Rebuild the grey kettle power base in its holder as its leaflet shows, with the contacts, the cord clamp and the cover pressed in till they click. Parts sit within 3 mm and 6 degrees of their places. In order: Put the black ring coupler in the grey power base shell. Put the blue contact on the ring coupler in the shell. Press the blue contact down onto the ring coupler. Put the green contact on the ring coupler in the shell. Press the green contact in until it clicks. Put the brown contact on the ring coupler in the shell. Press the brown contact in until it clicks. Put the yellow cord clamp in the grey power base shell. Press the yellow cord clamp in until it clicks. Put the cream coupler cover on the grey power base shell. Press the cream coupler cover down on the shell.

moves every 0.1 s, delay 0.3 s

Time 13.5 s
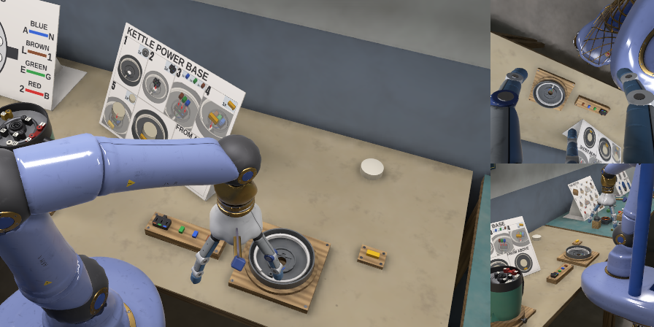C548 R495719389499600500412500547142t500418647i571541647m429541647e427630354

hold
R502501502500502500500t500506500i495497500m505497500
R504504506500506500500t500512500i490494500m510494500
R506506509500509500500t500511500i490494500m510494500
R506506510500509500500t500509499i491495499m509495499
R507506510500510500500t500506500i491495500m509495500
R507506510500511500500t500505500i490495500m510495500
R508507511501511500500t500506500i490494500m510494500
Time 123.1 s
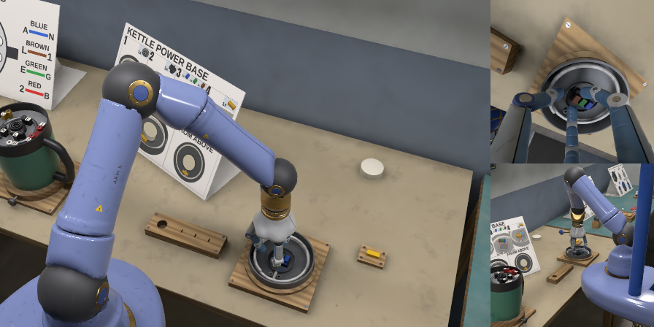C548 R516771426501600500594499467029t500477646i520511646m481511647e453656427

R502498500500503500500
R502498500500502500500
hold
hold
hold
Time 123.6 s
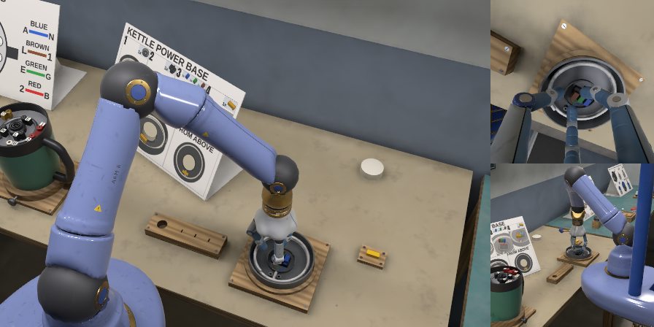C548 R517769426501600500593499462029t500477646i520511646m481511647e453655427

R500500500500501500500
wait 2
Rt500505500i496498500m504498500
hold
Rt500505500i496498500m504498500
Rt500505500i496498500m504498500
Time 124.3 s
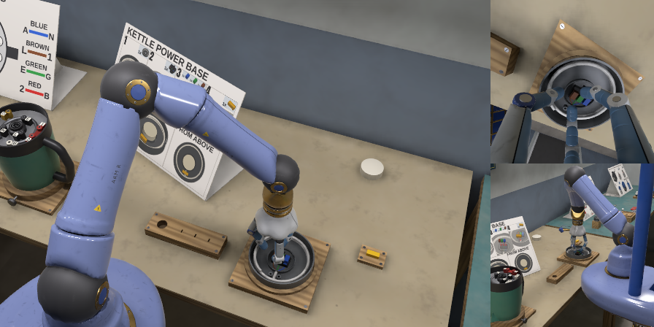C548 R517769426501600500592499462029t500477646i520511646m481511647e453656427

Rt500504500i496498500m504498500
Rt500505500i496497500m504498500
Rt500505500i496497500m505497500
Rt500505500i496497500m505497500
Rt500505500i496498500m505497500
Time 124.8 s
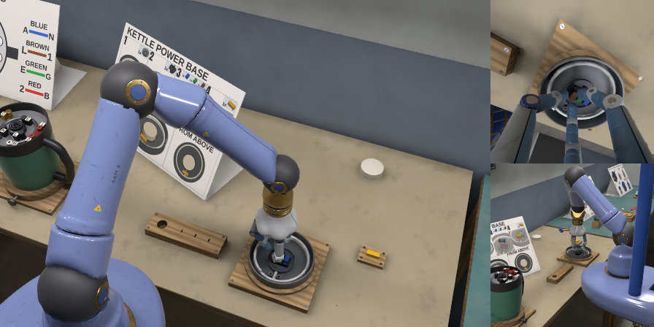C548 R517769426501600500592499462014t500485646i514508647m487508647e453656427

Rt500505500i495498500m505497500
Rt500505500i495498500m505497500
Ri495497500
Rt500504498i495497497m506496497
Rt500506497i494496496m508495495
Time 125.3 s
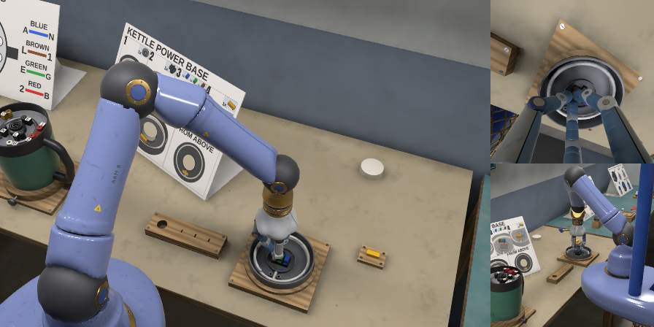C548 R517769426501600500592499462002t500492647i508505647m492504647e453656427

Rm507495496
Ri494496497m507496496
hold
R500500499
R501501499
R501502500
R500503500
R500503500t500505497
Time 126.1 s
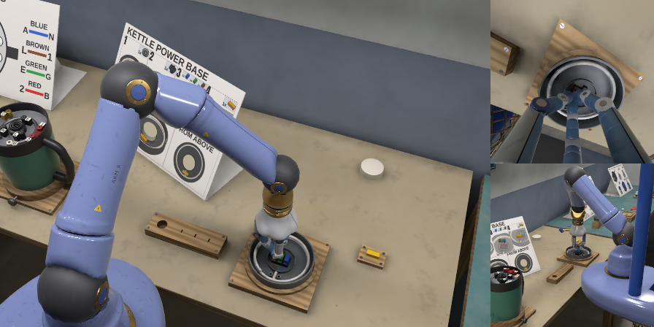C548 R517769425501600500592499462000t500493647i507504647m494504648e453656427

R500504500
R500505500
R500506500m506497497
R499507500t500505498i494497497
R499508500m506498497
R499509501
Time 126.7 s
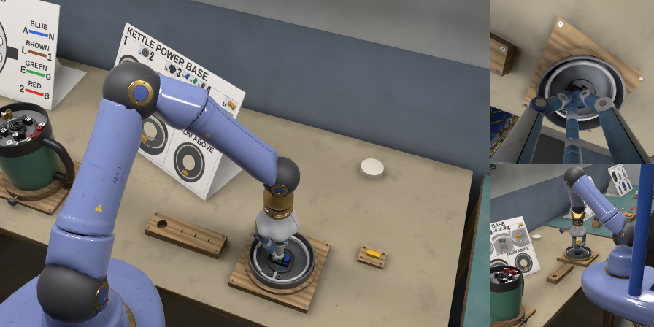C548 R518770425501600500592499461000t500493647i507503647m494503647e454656427

R499510501t500505497
hold
Rm506499498
Rt500504498i494498498
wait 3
R499508500i495498498m505500498
R499506500
R499503500
R499500500i495498498
R499498500t500503498
R499497500
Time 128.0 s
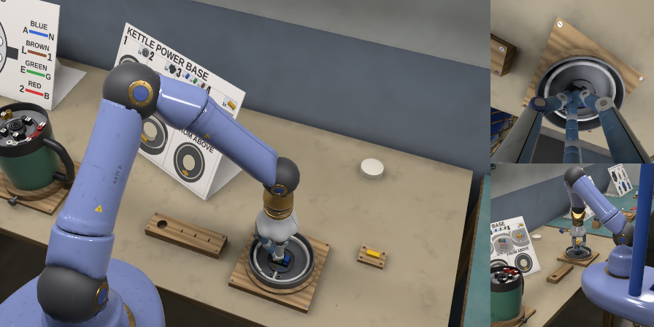C548 R518770425501600500592499462000t500492647i507504647m494504647e454656427

Rt500503498
hold
hold
R500498500t500501499i496498498m503499498
R500497500t500493500i503502499m496504500
R501496500t500485500i511507500m488509500
